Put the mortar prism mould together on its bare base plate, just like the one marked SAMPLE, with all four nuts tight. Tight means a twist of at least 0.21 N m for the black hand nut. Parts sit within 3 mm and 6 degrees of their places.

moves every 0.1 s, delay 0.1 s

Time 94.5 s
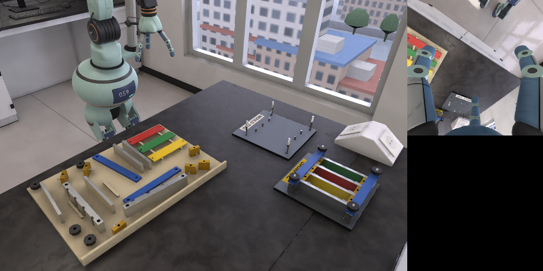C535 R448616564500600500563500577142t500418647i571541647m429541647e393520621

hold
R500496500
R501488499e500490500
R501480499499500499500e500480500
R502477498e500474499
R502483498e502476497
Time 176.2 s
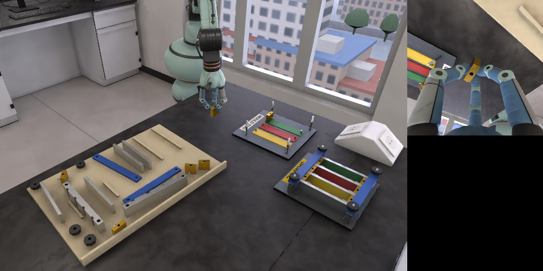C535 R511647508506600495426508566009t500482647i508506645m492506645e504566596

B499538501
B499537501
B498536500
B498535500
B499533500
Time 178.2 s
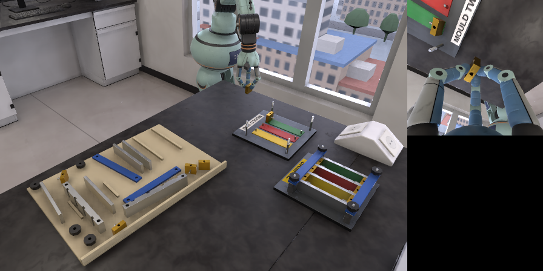C535 R547647553506600495425508566009t500482647i508506645m492506645e540566640

B503501500
B511500500
B524500500
B536500500
B547500500
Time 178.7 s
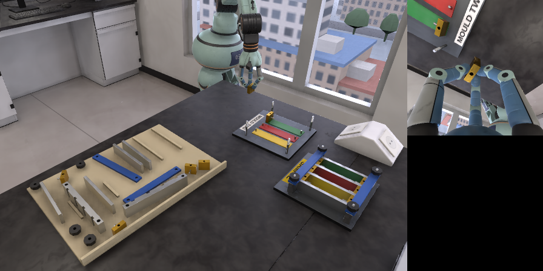C535 R551646551506600495425508566009t500482647i508506645m492506645e545566638

B555500501
B560500501
B563500500
B563500500
B560500500
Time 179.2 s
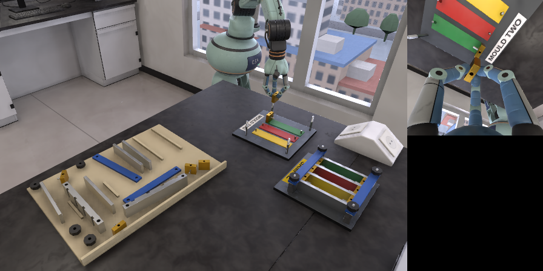C535 R575647530506600495425508566009t500482647i508506645m492506645e567566618

B555499500
B548499500
B539500500
B527500500
B515500500
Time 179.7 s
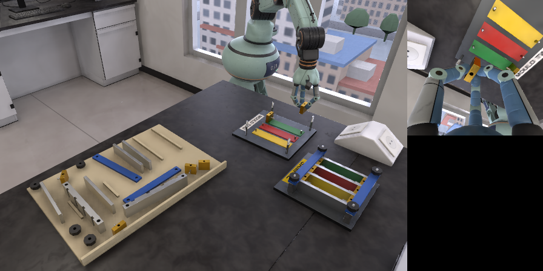C535 R596648511506600495425507566009t500482647i508506645m492506645e589566599

hold
hold
hold
hold
hold
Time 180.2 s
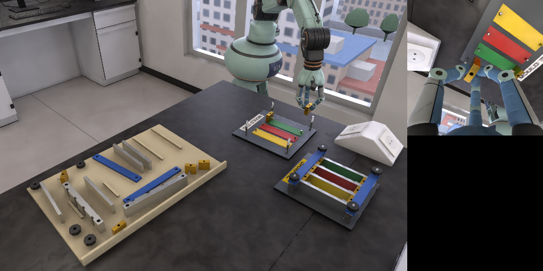C535 R598647509506600495425508566009t500482647i508506645m492506645e592566597

hold
hold
R495499497500501500500
R491501494500502500500
R492513494
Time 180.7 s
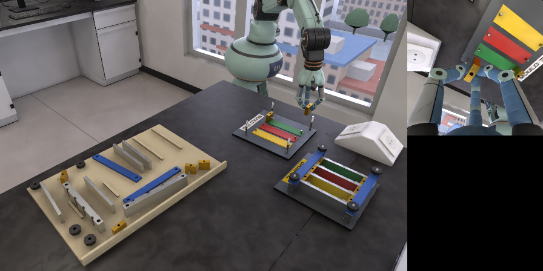C535 R598647508506600495425508566009t500482647i508506645m492506645e591567596

R495525496499501500500
R498531498
R500530500
R501524500
R500518501
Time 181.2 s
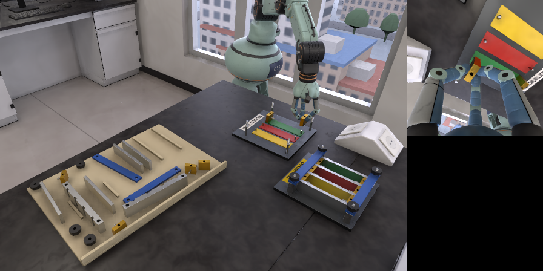C535 R596659506506600494427508567009t500482647i508506645m492506645e590574593

R500508500
hold
hold
hold
R499501501
R499502501500499500500
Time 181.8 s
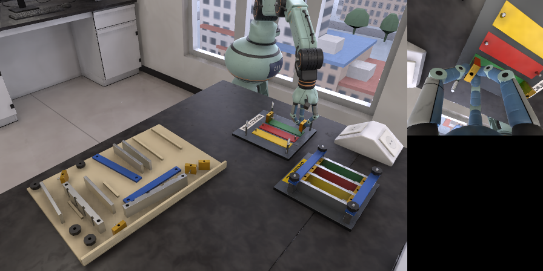C535 R596664506506600494427508567009t500482647i508506645m492506645e590576593

R499502500
R500502500500499500500
R500502500
R500502500
R500503500
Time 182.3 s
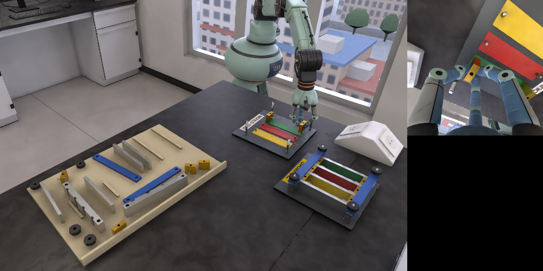C535 R596666507506600494426508566009t500482647i508506645m492506645e590576593

R500503500
R500502500
hold
hold
R500502500
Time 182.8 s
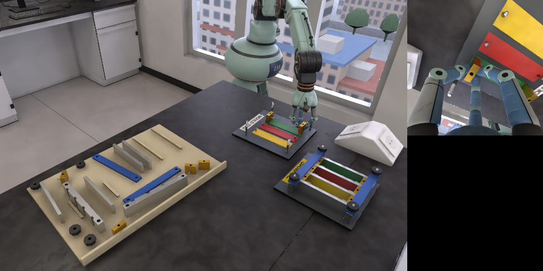C535 R596667507506600494426508566009t500482647i508506645m492506645e590577592

R500505500
R500505500
R500503500
R500502501
hold
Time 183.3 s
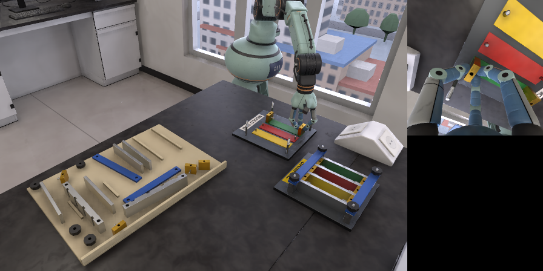C535 R596669506506600494426508566009t500482647i508506645m492506645e590578592

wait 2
Rt500506498i500496499m501496499
Rt500501500i499500500m501500500
Rt500498500i502501500m498501500
Rt500496499i504502500m496502500
Rt500494499i510504500m490505500
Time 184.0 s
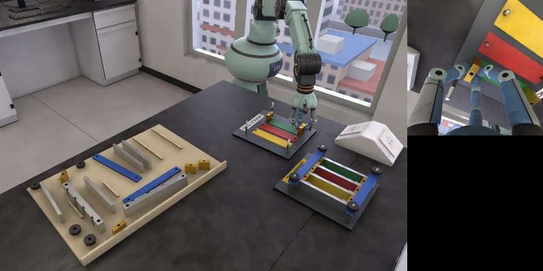C535 R596669507506600494426508566011t500480647i508507645m492507645e590578592

Rt500494499i510505501m489505501
Rt500499500m492503501
Rt500502500i504502501
Ri502500501m498500501
Ri501500501
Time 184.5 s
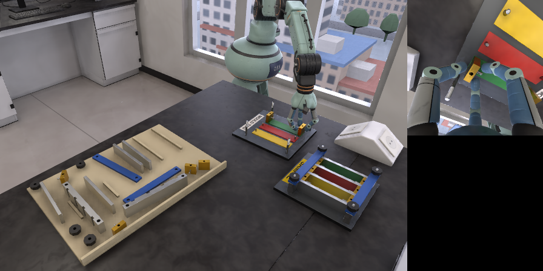C535 R596669507506600494426508566030t500475646i519511646m481511646e590578592

hold
hold
R500492500
R500482500
R500472500
R500468500
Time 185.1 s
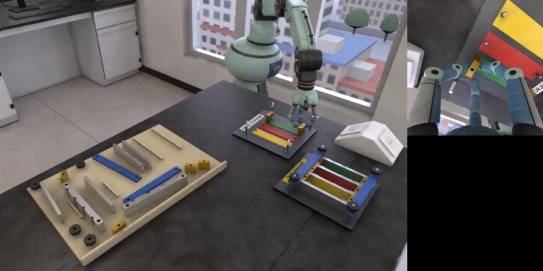C535 R596664507506600494426508566030t500477646i520512647m480511647e590576593

R500471500
R500479500
R500488499
hold
hold
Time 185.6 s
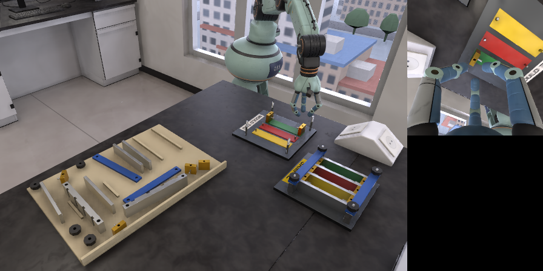C535 R596652506506600494426508566030t500477646i520511647m480511647e590570595

hold
B499500500
B493500500
B482500499
R498499502 B470500498
R497498503500500500500 B458500498
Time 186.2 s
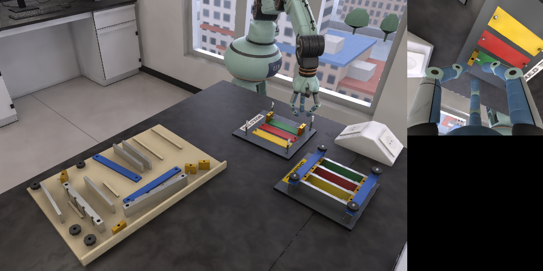C535 R594653508505600495426508566030t500477646i520511647m480511647e587570597

B449500498
B443500497
R499499500 B440500496
B438499496
B438499497
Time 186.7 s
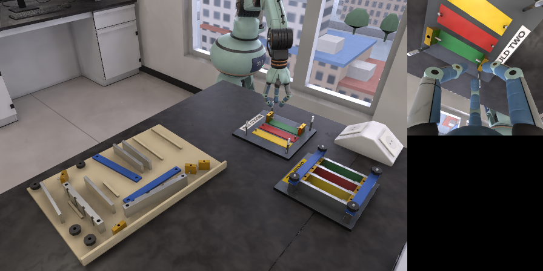C535 R570652527505600495426508567030t500477646i520511647m480511647e565571615

B441500497
B447500497
B457500498
B467500499
B479500499
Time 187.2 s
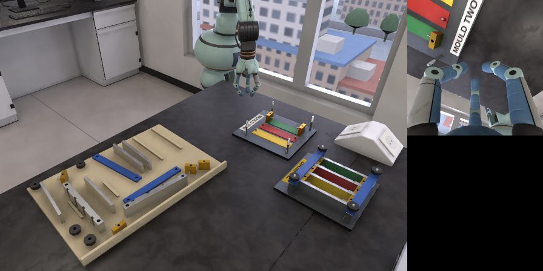C535 R544652548506600494427508568030t500477646i520511647m480511647e542571635

hold
B499499500
B501497500
B500495500
B500493500
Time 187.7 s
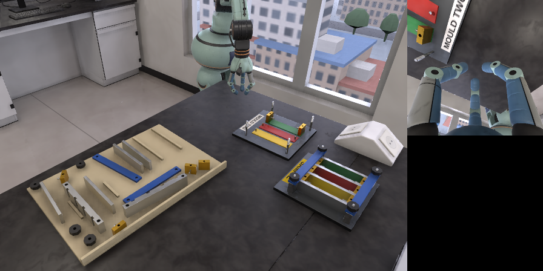C535 R541652550505600494427508568030t500477646i520511647m480511647e537571638

B500490500
B500488500
B499486500
B499484500
B500483500
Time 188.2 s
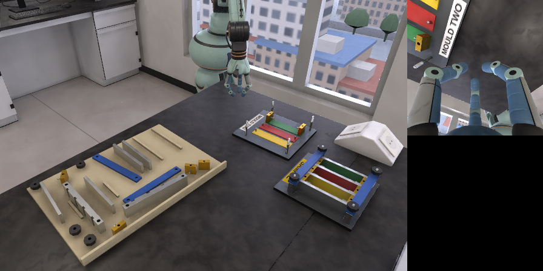C535 R537653546505600495427508568030t500477646i520511647m480511647e533571634

B500481500
B500478500
B500477500
B501475500
B501473500
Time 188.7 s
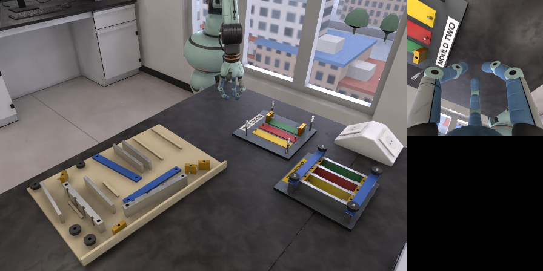C535 R529652538505600494427508568030t500477646i520511647m480511647e526571626

B500472500
B500470500
B500468500
B500467500
B500466500
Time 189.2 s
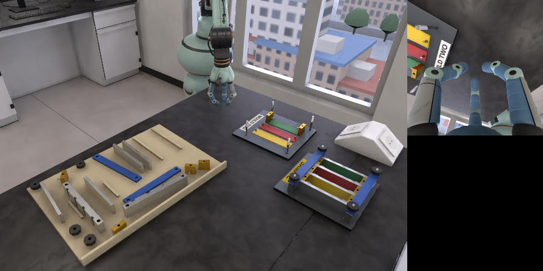C535 R518652526505600494427508568030t500477646i520511647m480511647e515571614

B501465500
B501464500
B500464500
B500463500
B500461500
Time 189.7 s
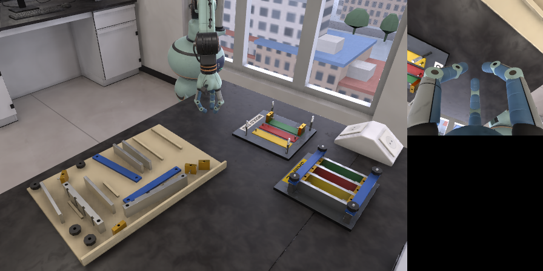C535 R506653511505600495427508568030t500477646i520511647m480511647e502571600

B500461500
B500461500
B501460499
B501460499
B500460500
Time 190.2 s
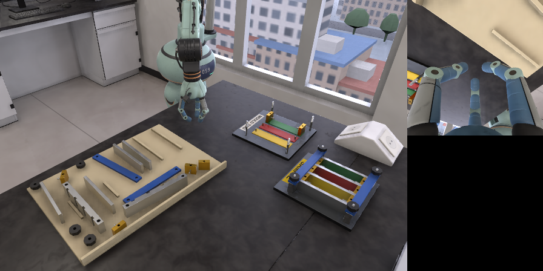C535 R491652496505600494427508568030t500477646i520511647m480511647e488571583

B500459501
B500460500
B501460500
B501461500
B500461500
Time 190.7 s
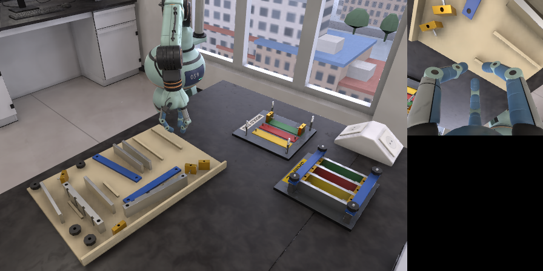C535 R476653479505600495427508568030t500477646i520511647m480511647e473571567

B500462500
B500463500
B500463500
B501464500
B501465500
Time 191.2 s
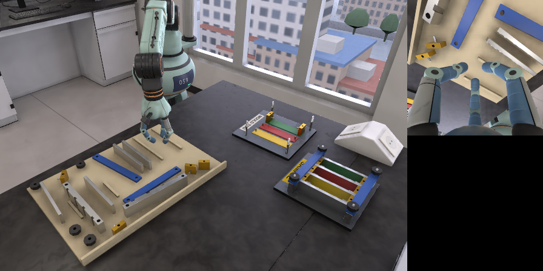C535 R462652464505600494427508568030t500477646i520511647m480511647e459571552

B500467500
B500468500
B500469500
B500470500
B500472500
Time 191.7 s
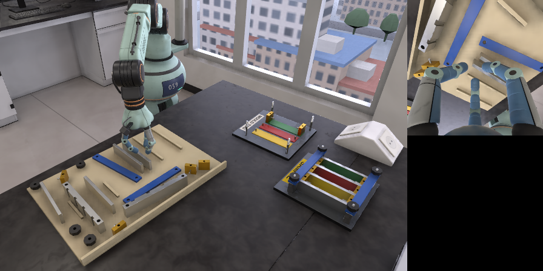C535 R450652450505600494427508568030t500477646i520511647m480511647e447571538

B500474500
B501475500
B501477500
B500479500
B500481500
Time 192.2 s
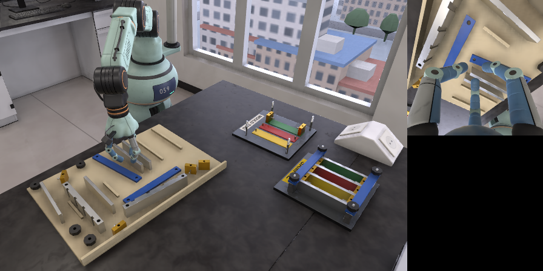C535 R441652439505600494427508568030t500477646i520511647m480511647e438571527

B500483500
B500485499
B500487500
B500490500
B500492500
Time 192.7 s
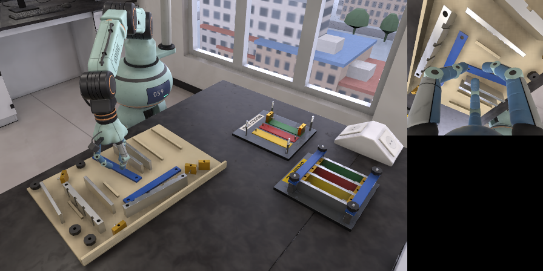C535 R434653432505600495427508568030t500477646i520511647m480511647e431571521

B500493500
B500495500
hold
hold
hold
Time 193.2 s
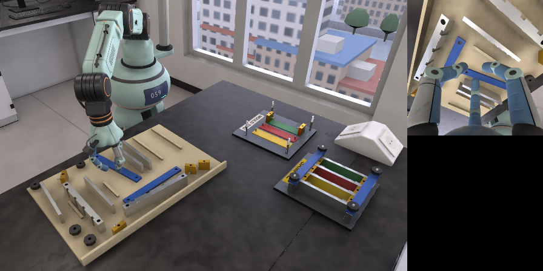C535 R432653430505600495427508568030t500477646i520511647m480511647e429571518

hold
hold
R492496501500496500500
R482492504500490500500
R469492507500483500500
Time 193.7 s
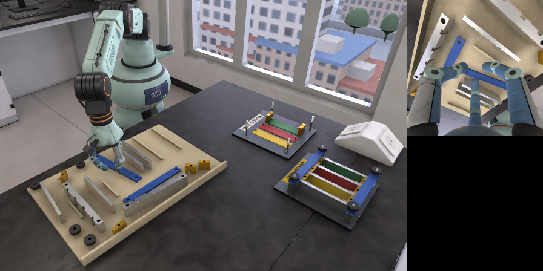C535 R431652430505600495426508566030t500477646i520511647m480511647e429570518

R457494509501477500500
R450497510501473500500
R446501510501471501500
R447506510500471501500
R449513511500472501500
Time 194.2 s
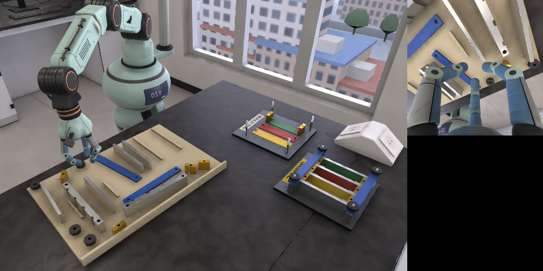C535 R408649435507600498404507529030t500477646i520511647m480511647e417567520

R454521510501475501500
R463526507501480501500
R477526504500488501500
R489522502500494500500
R497513501
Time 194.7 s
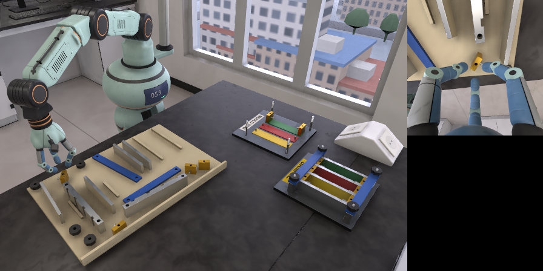C535 R386661440506600501401506488030t500477646i520511647m480511647e405575519

hold
hold
hold
R500504500
R500509500499500501500
